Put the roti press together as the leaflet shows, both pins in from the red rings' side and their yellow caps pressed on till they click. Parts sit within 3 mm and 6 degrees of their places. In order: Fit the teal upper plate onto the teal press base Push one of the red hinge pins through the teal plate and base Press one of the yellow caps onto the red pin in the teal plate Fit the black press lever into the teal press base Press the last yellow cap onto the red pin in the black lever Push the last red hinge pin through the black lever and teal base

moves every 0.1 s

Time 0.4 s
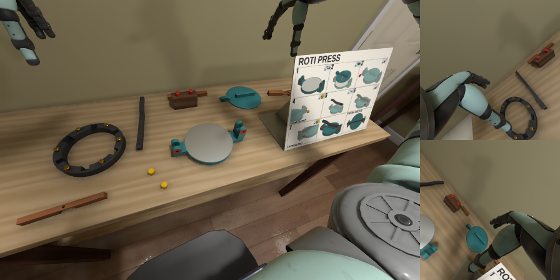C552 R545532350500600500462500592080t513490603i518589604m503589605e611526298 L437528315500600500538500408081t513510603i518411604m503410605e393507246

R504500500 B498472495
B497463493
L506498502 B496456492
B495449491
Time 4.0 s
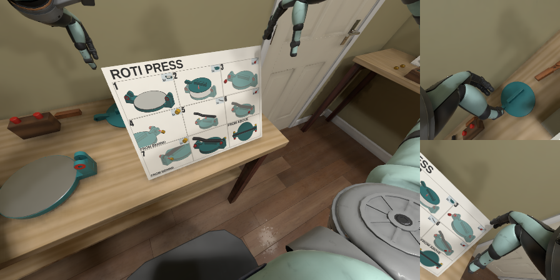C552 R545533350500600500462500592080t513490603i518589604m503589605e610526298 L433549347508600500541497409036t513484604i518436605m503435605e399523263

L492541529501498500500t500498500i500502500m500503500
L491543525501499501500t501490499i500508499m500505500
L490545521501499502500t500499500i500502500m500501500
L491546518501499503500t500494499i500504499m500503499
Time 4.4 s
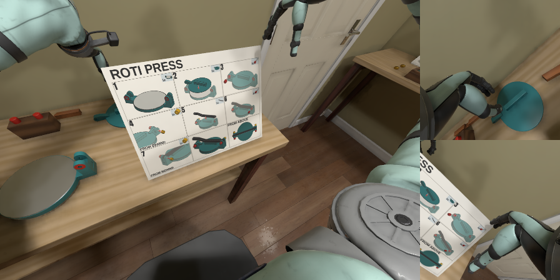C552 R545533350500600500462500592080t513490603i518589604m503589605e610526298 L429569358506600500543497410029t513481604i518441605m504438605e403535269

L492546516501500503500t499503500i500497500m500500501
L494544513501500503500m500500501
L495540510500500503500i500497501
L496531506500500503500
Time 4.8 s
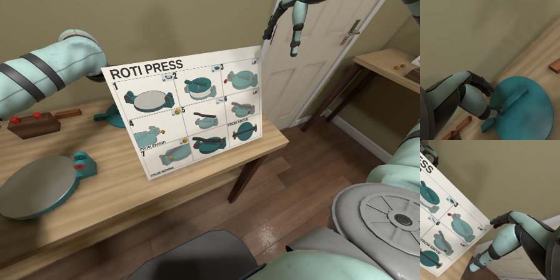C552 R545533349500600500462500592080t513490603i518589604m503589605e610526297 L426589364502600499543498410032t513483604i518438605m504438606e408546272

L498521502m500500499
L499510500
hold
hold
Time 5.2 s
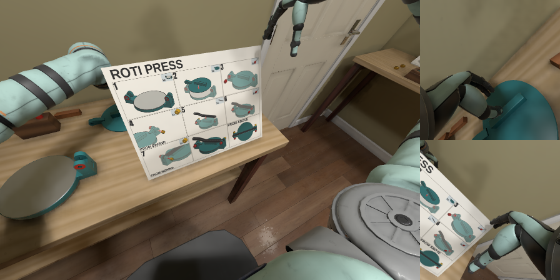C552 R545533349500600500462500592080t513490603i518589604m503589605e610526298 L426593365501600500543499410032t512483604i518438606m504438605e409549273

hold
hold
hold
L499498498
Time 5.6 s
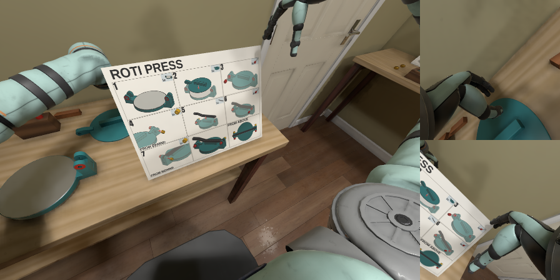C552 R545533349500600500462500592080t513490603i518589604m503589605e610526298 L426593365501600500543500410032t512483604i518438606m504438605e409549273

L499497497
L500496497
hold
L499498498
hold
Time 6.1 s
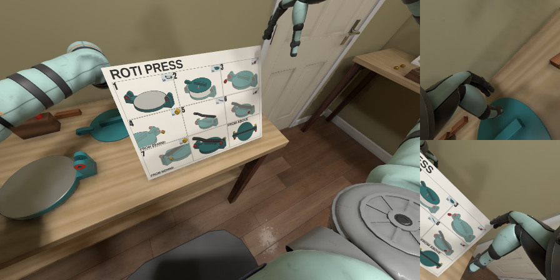C552 R545533349500600500462500592080t513490603i518589604m503589605e610526298 L426592365501600500543500410032t512483604i518438606m504438605e408549273

L499499497
L496500490500500501500
L491501480
L487502470500499500500
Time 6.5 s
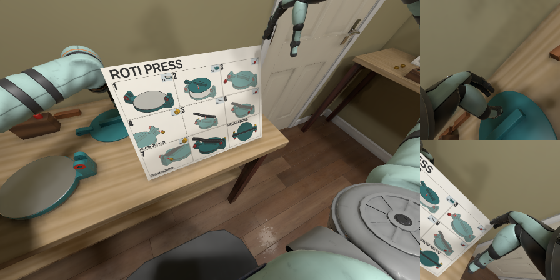C552 R545533349500600500462500592080t513490603i518589604m503589605e610526297 L423593359500600500544500410032t512483604i518438606m504438605e403549270

L485504462500498500500
L487509467
L492515478499499500500
L497517489
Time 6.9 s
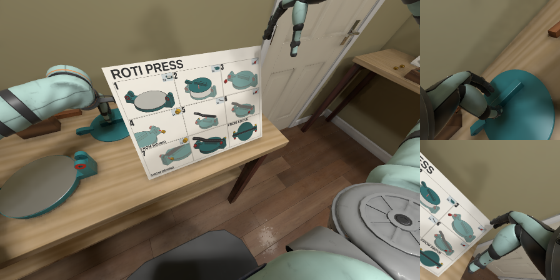C552 R545533350500600500462500592080t513490603i518589604m503589605e611526298 L419599348499600500546501411032t512483604i518438606m504438605e393551261

L499517496
L500511498
hold
hold
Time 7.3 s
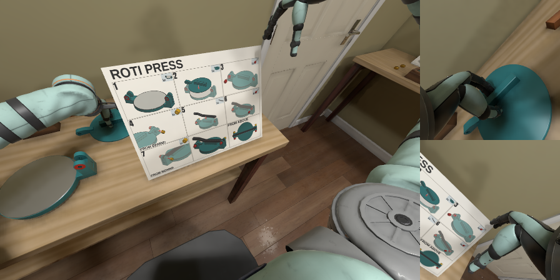C552 R545533350500600500462500592080t513490603i518589604m503589605e611526298 L419603347499600500546500411032t512483604i518438606m504438605e392553260

hold
hold
L500499499
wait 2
L500499501500500499500
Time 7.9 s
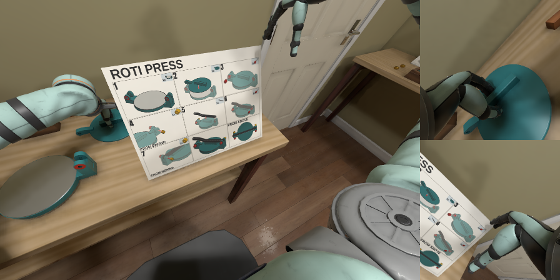C552 R545533350500600500462500592080t513490603i518589604m503589605e610526298 L419603347499600500546500411032t512483604i518438606m504438605e392554260

L501500503500499499500
L500500502
hold
hold
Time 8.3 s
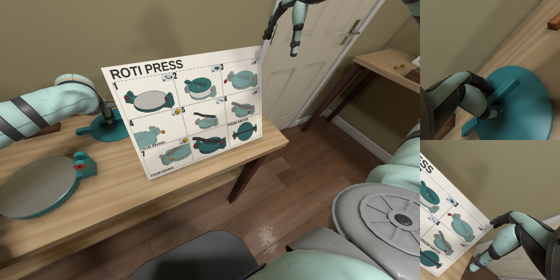C552 R545533350500600500462500592080t513490603i518589604m503589605e610526298 L419603348500600500546500411032t512483604i518438606m504438605e393554261

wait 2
L500500498t500495500i500507499m500505500
Lt500489500i500512499m500510500
Lt500489500i500512500m500511500
Lt500498500i500501500m500501500
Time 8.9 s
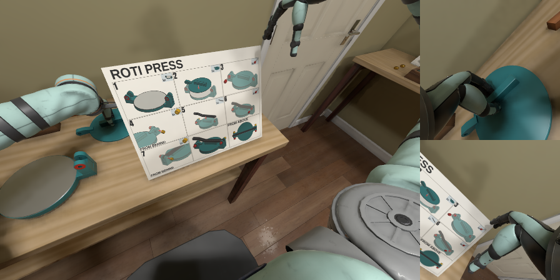C552 R545533350500600500462500592080t513490603i518589604m503589605e610526298 L419603348500600500546500411016t512475604i518447605m504446605e393554261

Lt501494498i500504498m500501499
Lt502487495i499508496m500503498
Lt502483494i499511496m500505498
Lt502485495
Li500512496m500505498
Lt502485494
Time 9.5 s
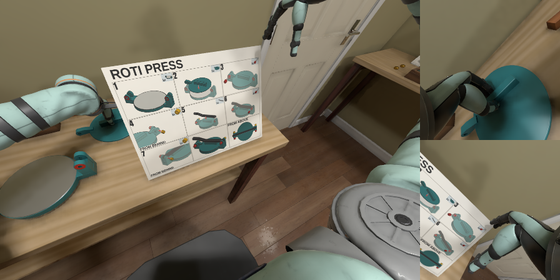C552 R545533350500600500462500592080t513490603i518589604m503589605e611526298 L419604348500600500546500411011t513472603i518449604m503448604e393554261

Lt502484494
hold
L500498499
L500493499
L500487498
L500479498501501500500
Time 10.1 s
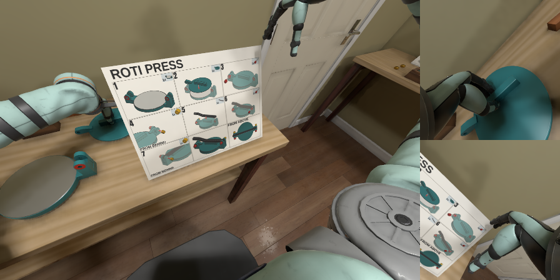C552 R545533349500600500462500592080t513490603i518589604m503589605e611526297 L419602348500600499546499411011t513472603i518449605m503448604e393553261

L500473498t501483494i499512496m500506498e499485500
L498466495
L496465489
L491471477
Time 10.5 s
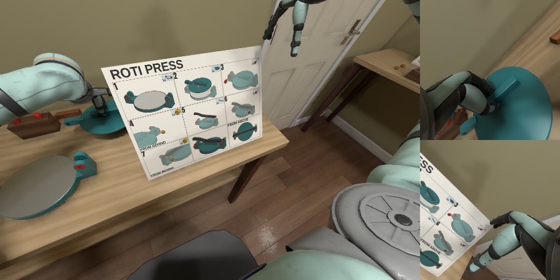C552 R545533349500600500462500592080t513490603i518589604m503589605e611526297 L418590346500600500546500411011t512472604i518449605m503448604e391546259

L487477465
L484481460
L483483459500501500500
L483485458
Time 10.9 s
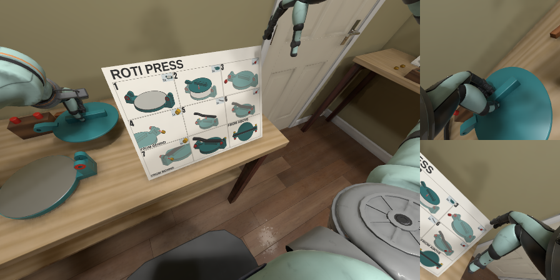C552 R545533349500600500462500592080t513490603i518589604m503589605e611526297 L412582330500600501545501411011t512472604i518449605m503448605e381541245

L483486458
L483488459
L484491459499501499500
L484493459
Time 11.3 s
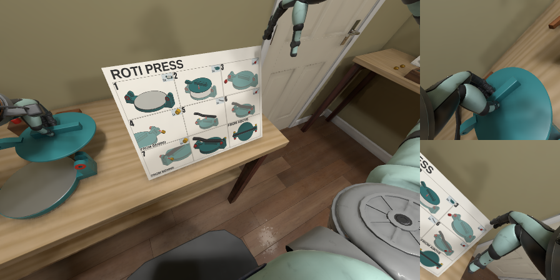C552 R545533350500600500462500592080t513490603i518589604m503589605e611526298 L404578312500600501544501410011t512472604i518449605m503448605e373536227

L483494459499501500500
L483495459
L484498461
L487504468
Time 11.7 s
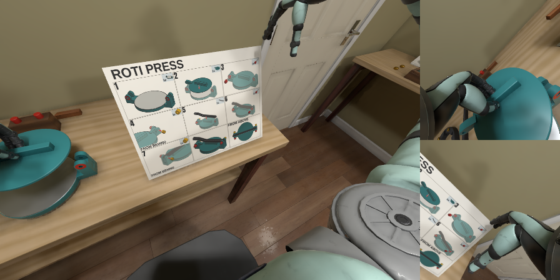C552 R545533350500600500462500592080t513490603i518589604m503589605e611526298 L397578295500600501543501410011t512472604i518449605m503448605e372531207

L491511476499501500500
L495517487
L499520496
L501516499
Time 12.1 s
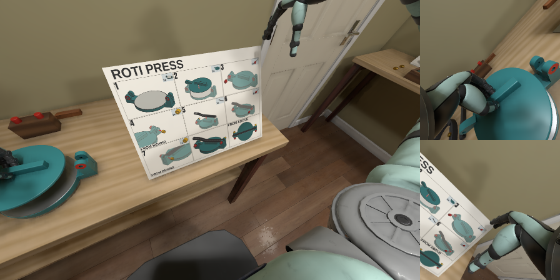C552 R545533350500600500462500592080t513490603i518589604m503589605e611526298 L394586289500600500542500409011t512472604i518449605m503448605e372532200

L501510499
hold
hold
L501496499
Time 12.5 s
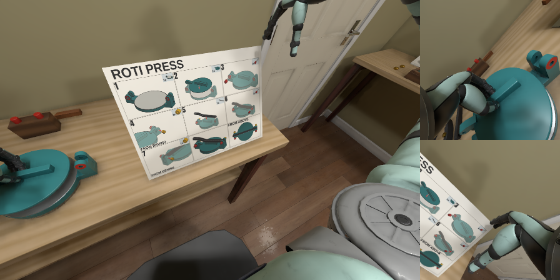C552 R545533350500600500462500592080t513490603i518589604m503589605e611526298 L394590289500600500542500409011t512472604i518449605m503448605e372533201

L501497499
hold
hold
L501496499
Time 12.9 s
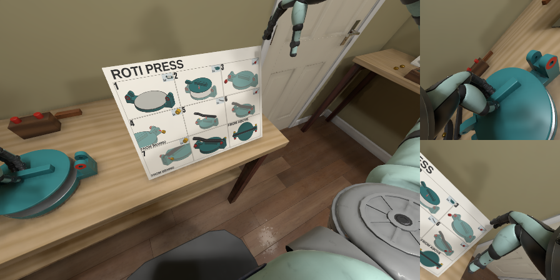C552 R545533350500600500462500592080t513490603i518589604m503589605e611526298 L394590289500600500542500409011t512472604i518449605m503448605e372533201

hold
hold
hold
hold
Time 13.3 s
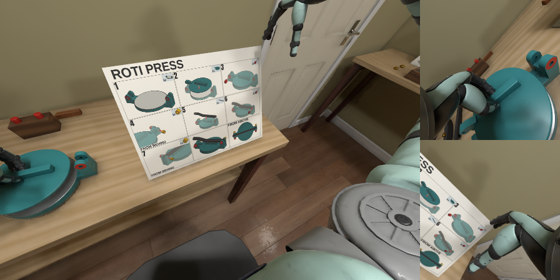C552 R545533350500600500462500592080t513490603i518589604m503589605e611526298 L394590289500600500542500409011t512472604i518449605m503448605e372533201

L502496500t503483494m501506498
hold
hold
hold
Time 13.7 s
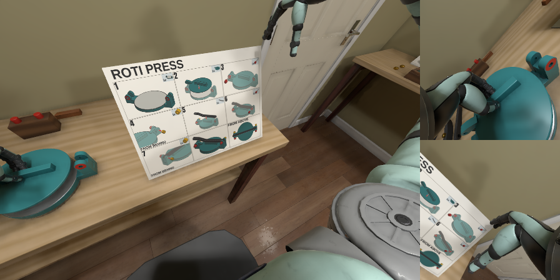C552 R545533350500600500462500592080t513490603i518589604m503589605e611526298 L394590289500600500542500409011t513472604i518449605m504448605e372533201

L500497498501499500500
L500497497501498499500
L500497498502498499500
L501498498502498499500
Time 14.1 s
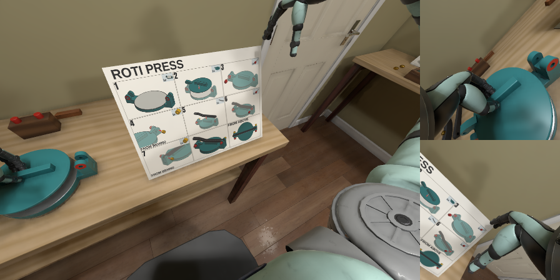C552 R545533350500600500462500592080t513490603i518589604m503589605e611526298 L394590289501600502545502411011t513472604i518449605m504448605e372533200

L501498498501498499500
L501497498501498499500
L500497498502499499500
L500499498502499499500
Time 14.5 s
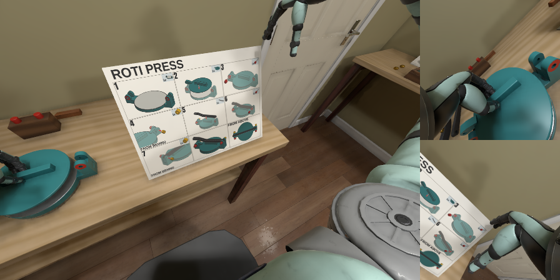C552 R545533350500600500462500592080t513490603i518589604m503589605e611526298 L394591289503600505547503412011t513472604i518449605m504448605e372533199

L501501498
L501501498
L501499499
L501498499
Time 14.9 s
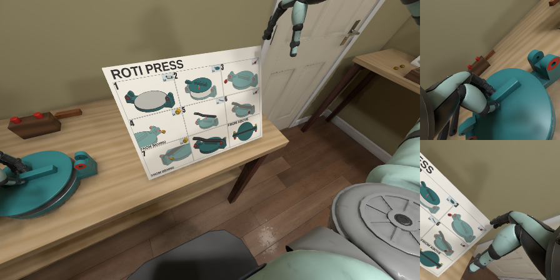C552 R545533350500600500462500592080t513490603i518589604m503589605e611526298 L394592289503600505547503412011t513472604i518449605m504448605e372533199

hold
hold
hold
L500496499500500499500
L500495500500501499500
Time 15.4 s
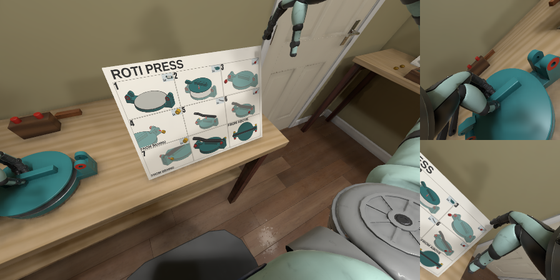C552 R545533350500600500462500592080t513490603i518589604m503589605e611526298 L394592289504600505547502412011t513472604i518449605m504448605e372533199

L501495500501501499500
L501495499501501499500
L500495499501501499500
L500495499
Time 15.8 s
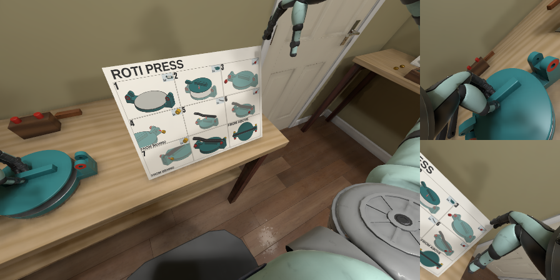C552 R545533350500600500462500592080t513490603i518589604m503589605e611526298 L394592289506600506546502411011t513472604i518449605m504448605e372533198

L500495499500500499500
L500496499500501499500
L501498499
L501500499
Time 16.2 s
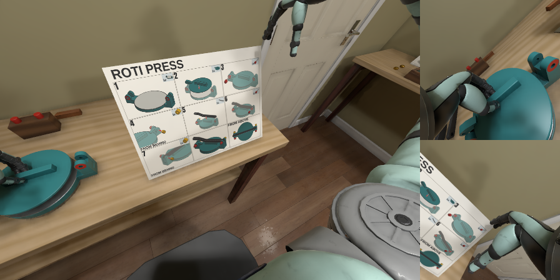C552 R545533350500600500462500592080t513490603i518589604m503589605e611526298 L394592289507600506545502411011t513472604i518449605m504448605e372533198

hold
L501497498
hold
hold
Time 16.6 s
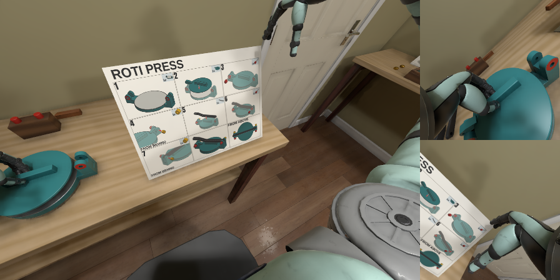C552 R545533350500600500462500592080t513490603i518589604m503589605e611526298 L394592289507600506545502411011t513472604i518449605m504448605e372533198

hold
L501501499
L501505499500500501500
L501505499
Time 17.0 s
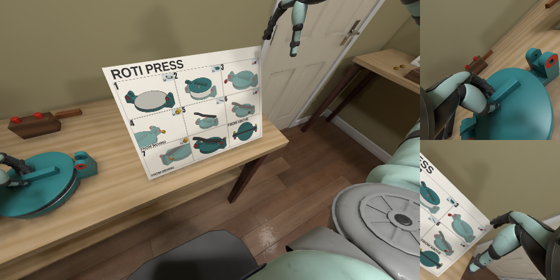C552 R545533350500600500462500592080t513490603i518589604m503589605e611526298 L394595289506600505545502411011t513472604i518449605m504448605e372534199

L501503499500500501500
L501502499
L501502499
hold
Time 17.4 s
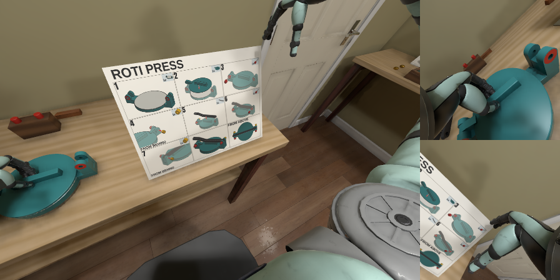C552 R545533350500600500462500592080t513490603i518589604m503589605e611526298 L394597289505600505545502411011t513472604i518449605m504448605e371535199

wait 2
L501499499t501491497i499506498m500503498
L501496499t500499500i500500501m500501500
L501489499t500501500i500499500m500499500
L500481499t500502500i500499500m500499500
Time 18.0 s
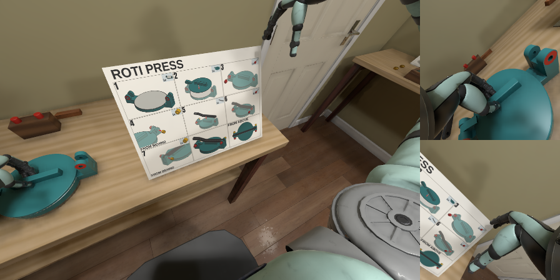C552 R545533350500600500462500592080t513490603i518589604m503589605e611526298 L394595289505600505545502411014t512474604i518447606m504447605e371535199

L500476499t500502500i500498499m500498500
L500475499t500506500i500494500m500494500
L500478499t500508500i500492500m500492500
L500483499
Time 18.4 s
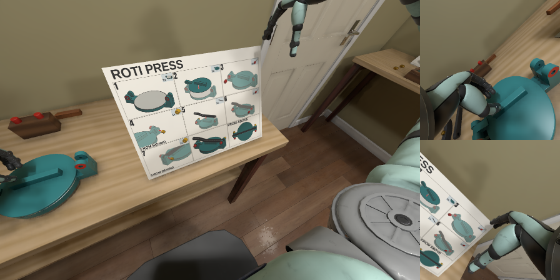C552 R545533350500600500462500592080t513490603i518589604m503589605e610526298 L394585289505600505545503411024t512478604i518442605m504442605e372531198

L500490499t500504500i500496500
hold
hold
hold
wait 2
